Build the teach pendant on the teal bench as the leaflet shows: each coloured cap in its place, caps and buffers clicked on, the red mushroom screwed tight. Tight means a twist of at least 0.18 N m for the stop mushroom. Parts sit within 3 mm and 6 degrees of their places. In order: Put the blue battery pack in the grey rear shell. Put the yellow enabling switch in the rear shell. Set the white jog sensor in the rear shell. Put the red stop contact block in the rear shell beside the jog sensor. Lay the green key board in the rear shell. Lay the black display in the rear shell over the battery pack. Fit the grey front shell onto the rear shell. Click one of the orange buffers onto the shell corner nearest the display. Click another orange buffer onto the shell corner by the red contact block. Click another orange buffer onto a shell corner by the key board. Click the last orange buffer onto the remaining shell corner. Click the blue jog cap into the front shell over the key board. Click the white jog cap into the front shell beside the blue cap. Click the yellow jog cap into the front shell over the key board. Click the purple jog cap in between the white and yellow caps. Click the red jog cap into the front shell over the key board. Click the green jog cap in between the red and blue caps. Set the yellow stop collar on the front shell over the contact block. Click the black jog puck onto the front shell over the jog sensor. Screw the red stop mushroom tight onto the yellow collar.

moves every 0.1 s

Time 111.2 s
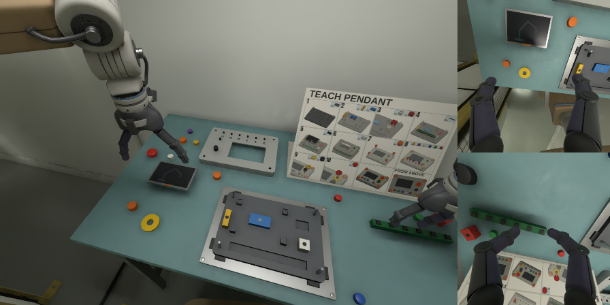C546 R615620304499600500400499504046t500468646i500531647e635531259 L456590331500600500600500494126t500575646i500426647e413512300

R533500509500531499500e500500500
R533500509500532499500
R533500510500531499500
R533501509500531499500
R533500510501531499500
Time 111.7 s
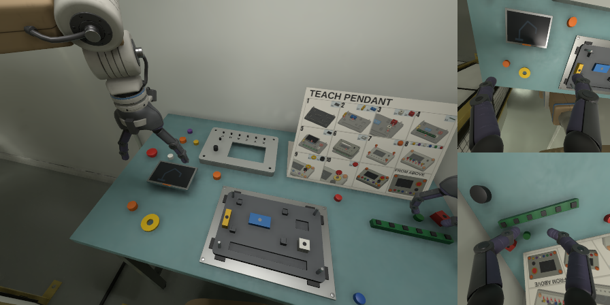C546 R633621310499600499419500559046t500468646i500531647e635532259 L455590331500600500600500494126t500575646i500426647e413512299

R533500510501531499500
R532500509501531499500
R532501509500531499500
R531500509500529499500
R529500508500528499500
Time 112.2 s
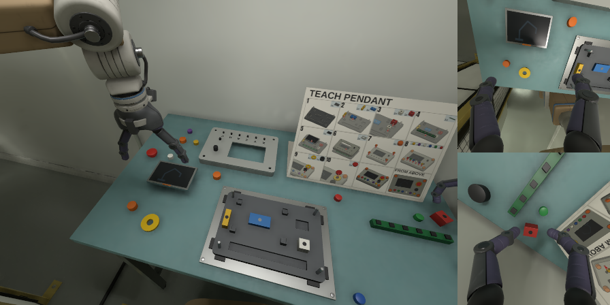C546 R650622315499600499462500593046t500468646i500531647e631535267 L455590331500600500600500494126t500575646i500426647e413512299

R522500506501521499500
R514499504501514499500
R506498501
hold
R498498498500500499500
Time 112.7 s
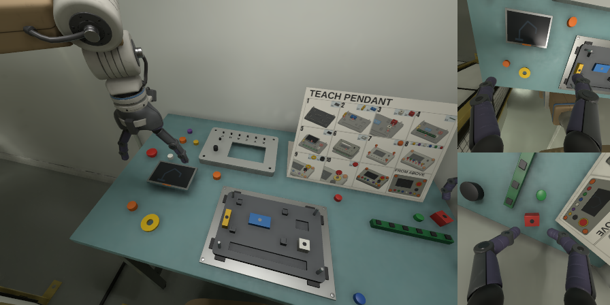C546 R656623317500600500479500598046t500468646i500531647e627538273 L455590331500600500600500494126t500575646i500426647e413512299

hold
hold
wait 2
R498498497
R498498496
hold
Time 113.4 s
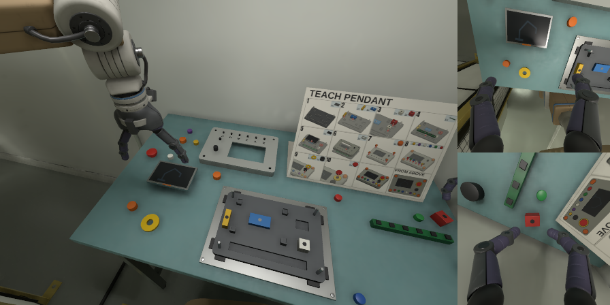C546 R656623317500600500479500598046t500468646i500531647e627538273 L455590331500600500600500494126t500575646i500426647e413512299

hold
hold
R498508497500498500500
R497518496500496500500
R498523496500495500500
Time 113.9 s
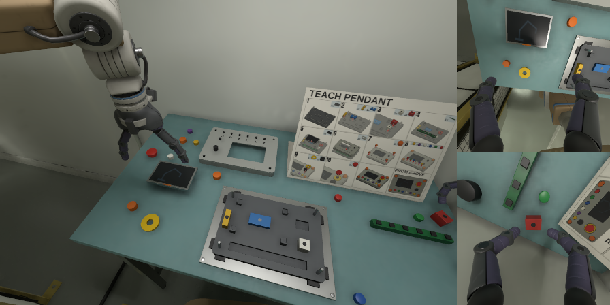C546 R656628316500600500476500597046t500468646i500531647e627540273 L455590331500600500600500494126t500575646i500426647e413512299

R498523496501496500500
R498520497
R498514497
R498506498
hold
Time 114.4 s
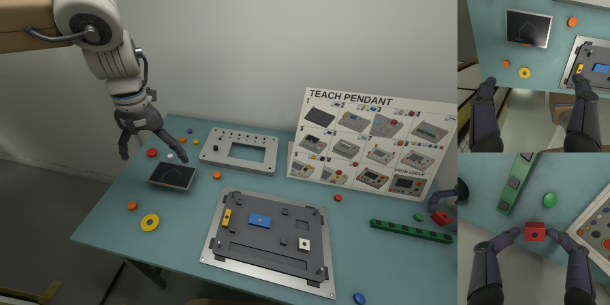C546 R656636316500600500473500596046t500468646i500531647e627545273 L455590331500600500600500494126t500575646i500426647e413512299

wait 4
R499498499
hold
hold
hold
Rt500505500i500495500
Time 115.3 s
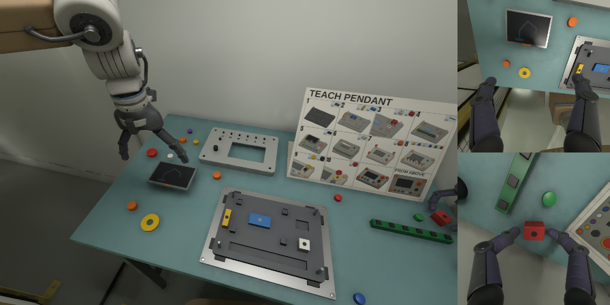C546 R656636316500600500473500596046t500469646i500531647e626546273 L455590331500600500600500494126t500575646i500426647e413512299

R497497498
Rt500505500i500494500
Rt500505500i500494500
Rt500505500i500494500
Rt500505500i500494500
Rt500502499i500496498
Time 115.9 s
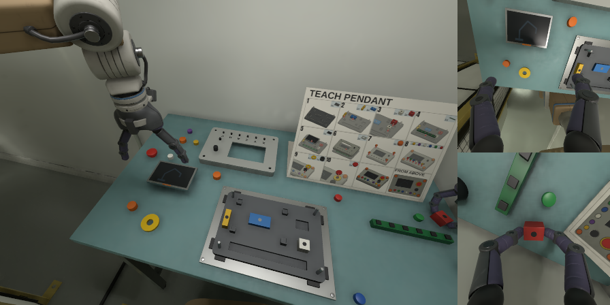C546 R656636316500600500473500596031t500476646i500524647e627545273 L455590331500600500600500494126t500575646i500426647e413512299

Rt500505498i500491497
Rt500507497i500489496
hold
R498493497t500507498
R497485497e502489498
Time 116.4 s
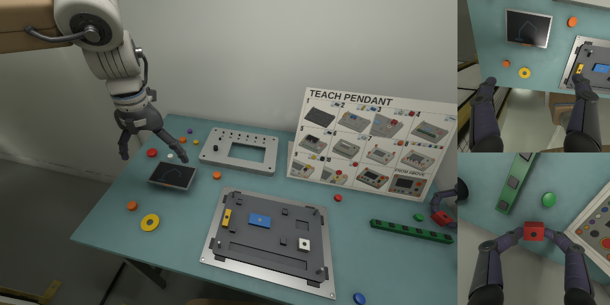C546 R656635316500600500473500596029t500477646i500523646e627545273 L455590331500600500600500494126t500575646i500426647e413512299

R489478494500497500500
R477474490499493500500
R466477485499490500500
R458485481500488500500
R452492479500486500500
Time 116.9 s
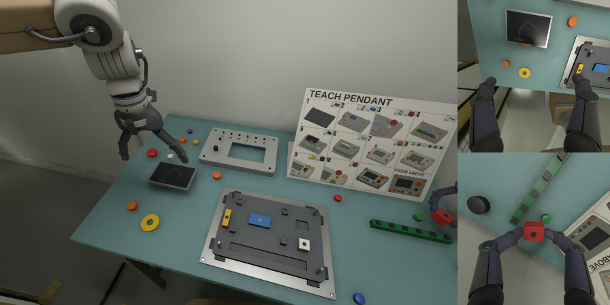C546 R643626311501600501460500592029t500477646i500523646e635536261 L455590331500600500600500494126t500575646i500426647e413512299

R450497479499485501500
R449499481499485501500
R447499482499485501500e499497501
R447499484499485501500
R447499487499485501500
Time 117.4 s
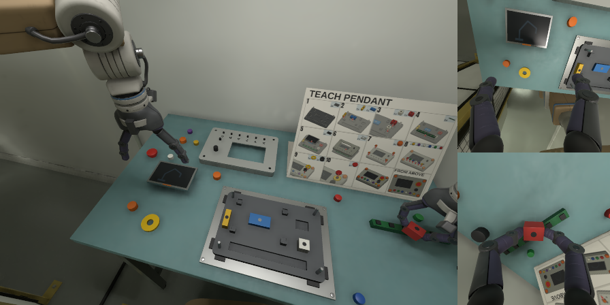C546 R617625302501600501437500578029t500477646i500523646e637535257 L455590331500600500600500494126t500575646i500426647e413512300

R447499491499485501500
R445499496500484501500
R445499500500484501500
R446498503499485501500e472495538
R446498506499485501500e468494539
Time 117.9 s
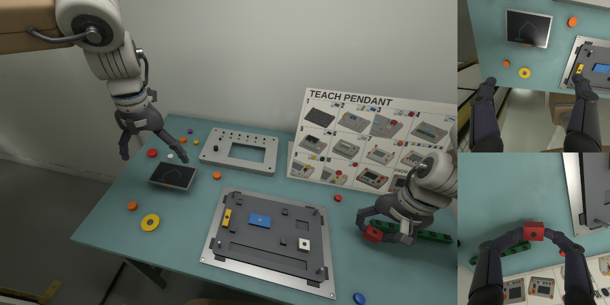C546 R589625300500600500418500557029t500477646i500523646e628534272 L456590331500600500600500494126t500575646i500426647e413512300

R446498510500485501500e463495538
R448499512500485500500e457492537
R448499513500485500500e454491534
R451499512500486501500
R454502511500487501500
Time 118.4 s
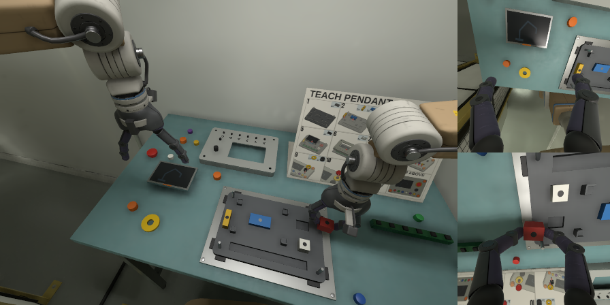C546 R562626307500600500406500533029t500477646i500523646e606531290 L456590331500600500600500494126t500575646i500426647e414512299

R465505508501490500500
R480507504501494500500
R493506501
hold
R500500499
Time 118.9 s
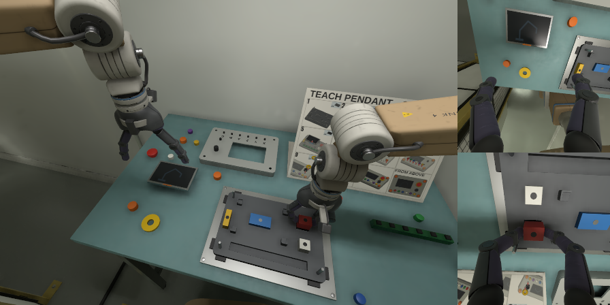C546 R552629309500600500403500523029t500477646i500523646e597534294 L456590331500600500600500494126t500575646i500426647e414512299

hold
hold
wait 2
R502499499
hold
R501499499
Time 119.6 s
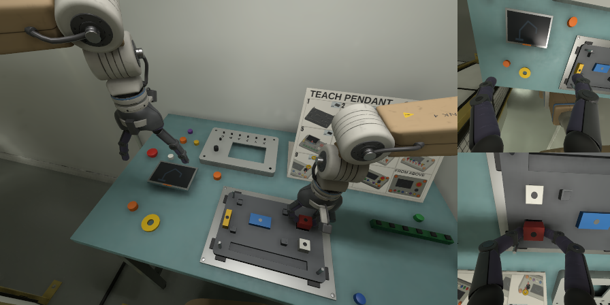C546 R553629309500600500403500523029t500477646i500523646e597534294 L456590331500600500600500494126t500575646i500426647e414512299

hold
hold
R501502500t500508498i500488497
R501506500t500513496i500480493
R501509500t500515495i500477492
R501510499t500516495
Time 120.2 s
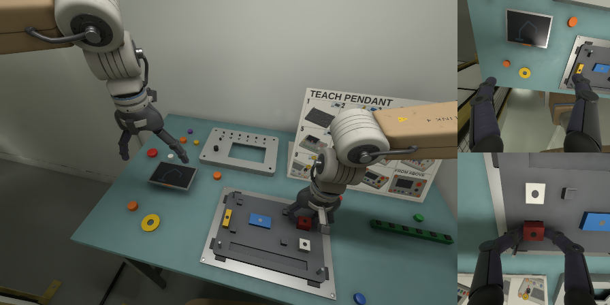C546 R553632310500600500403500523028t500477646i500522646e597536294 L456590331500600500600500494126t500575646i500426647e414512299

R500507499
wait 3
R500499499t500508498i500488497
Rt500500501i500499500
Rt500498500i500502500
R500498499t500496500i500504500
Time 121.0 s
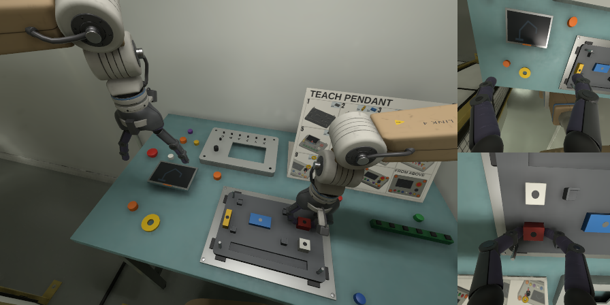C546 R553633310500600500403500523032t500475646i500524647e597537295 L456590331500600500600500494126t500575646i500426647e414512299

R500489498t500493499i500508500
R503480498500498500500t500493500
R515478498500491500500t500496500
R529481497500483500500t500499500e524483487
R541488497500476500500e532487482
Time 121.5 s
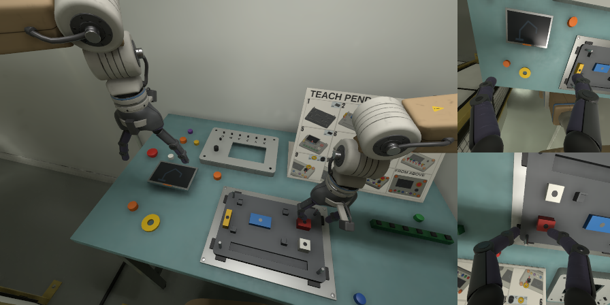C546 R561625310500600501400500507046t500468646i500531647e603531291 L456590331500600500600500494126t500575646i500426647e414512299

R548495497499472500500e534492479
R552498497499470500500e535496476
R551498497500470499500e532495475
R551497497500469499500
R551497496500469499500
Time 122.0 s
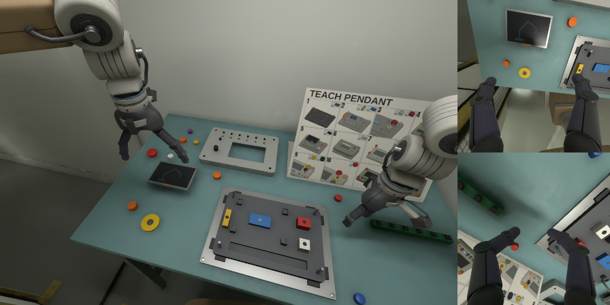C546 R588624309500600500412500453046t500468646i500531647e621527278 L456590331500600500600500494126t500575646i500426647e413512299

R551498496500470499500
R550498497500470499500e522505475
R550497497500469499500
R550497497500469500500
R548497497501471499500
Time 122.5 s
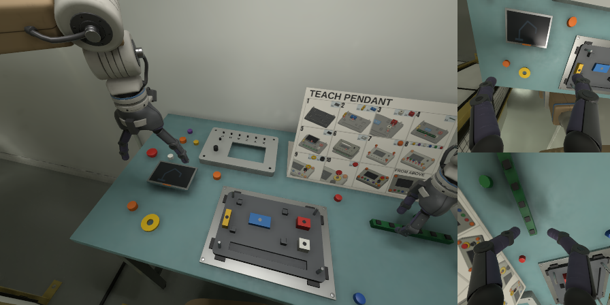C546 R615624308499600499449499414046t500468646i500531647e632529264 L456590331500600500600500494126t500575646i500426647e413512299

R545497497501472499500e510507485
R533497498500479499500
R522498498500486499500
R509498498500493499500
R502498499
